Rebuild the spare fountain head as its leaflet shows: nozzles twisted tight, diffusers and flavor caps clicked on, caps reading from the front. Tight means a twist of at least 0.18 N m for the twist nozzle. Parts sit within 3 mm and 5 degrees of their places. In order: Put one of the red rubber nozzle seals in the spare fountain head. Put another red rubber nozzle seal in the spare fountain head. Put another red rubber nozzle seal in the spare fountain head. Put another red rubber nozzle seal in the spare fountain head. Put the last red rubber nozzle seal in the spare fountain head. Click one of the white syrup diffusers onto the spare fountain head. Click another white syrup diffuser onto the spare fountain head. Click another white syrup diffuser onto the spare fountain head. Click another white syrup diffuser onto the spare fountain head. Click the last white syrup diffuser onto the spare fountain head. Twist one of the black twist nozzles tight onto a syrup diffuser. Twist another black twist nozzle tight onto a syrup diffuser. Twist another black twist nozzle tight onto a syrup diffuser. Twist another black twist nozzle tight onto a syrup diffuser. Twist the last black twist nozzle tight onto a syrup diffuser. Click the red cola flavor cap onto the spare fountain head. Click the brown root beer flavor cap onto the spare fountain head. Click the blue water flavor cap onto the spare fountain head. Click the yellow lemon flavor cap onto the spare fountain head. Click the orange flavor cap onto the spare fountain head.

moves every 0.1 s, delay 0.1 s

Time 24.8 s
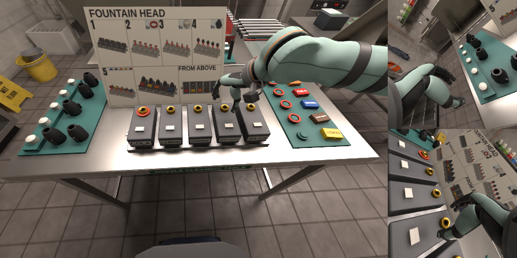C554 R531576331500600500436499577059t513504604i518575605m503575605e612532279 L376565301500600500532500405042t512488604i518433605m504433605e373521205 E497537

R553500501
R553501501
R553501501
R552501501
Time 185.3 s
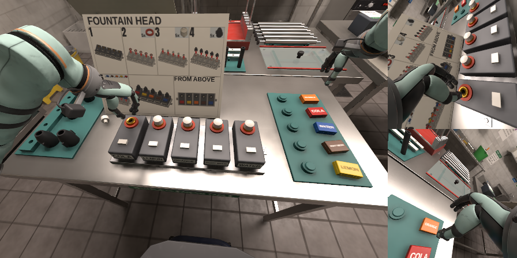C554 R605572354500600500534500594059t513503605i518575605m504575605e620530260 L453574318488599502428493431017t513475604i518446606m504446605e386569272 E505537

L499498498510500495500
L500498498510500496500e505525492
L499499498509500496500
hold
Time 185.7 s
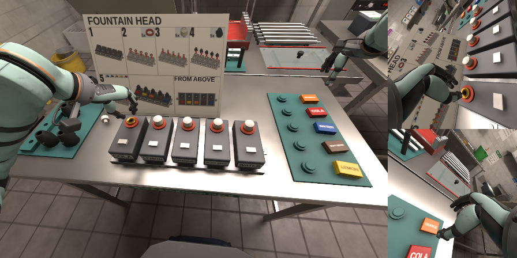C554 R605572354500600500534500594059t513503605i518575605m504575605e620530260 L453574318495598517428508431017t513475604i518446606m504446605e387578268 E505537

L500498499502500499500
L500498499
hold
hold
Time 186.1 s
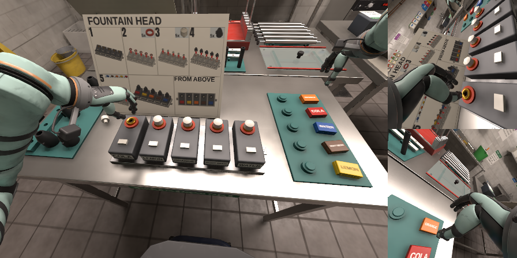C554 R605572354500600500534500594059t513503605i518575605m504575605e620530260 L453574318497598520428512431017t513475604i518446606m504446605e387579267 E505537

L492500503499494500500t500503500i499497500m500497500
L483501507498487500500t500508500i499491500m500492500
L478501509497479499500t500512500i500488500m500488500
L476501510496472498500e491486498
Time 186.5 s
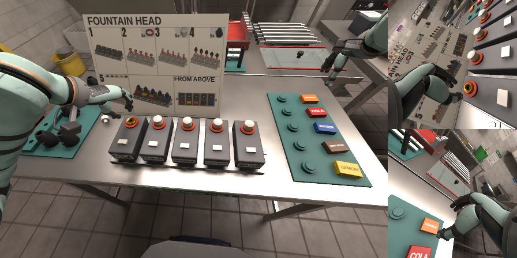C554 R605572354500600500534500594059t513503605i518575605m504575605e620530260 L447575321494598516443510419030t513482604i517439606m504439605e384576265 E505537

L476501510495470498500e492484500
L476501511496470497500e492482499
L476501511497470497500e493481500
L476502510497469497500e495482502
